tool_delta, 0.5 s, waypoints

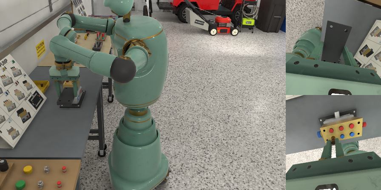R -356 547 1175, 0 100 0, -4 0 100, 13. L -303 514 909, 0 100 0, -100 0 -4, 58. Base. Camera 1567, 2 49 87, 100 -4 0

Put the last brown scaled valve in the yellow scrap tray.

R612565515500500501487 L500500499500500500475 B500500500
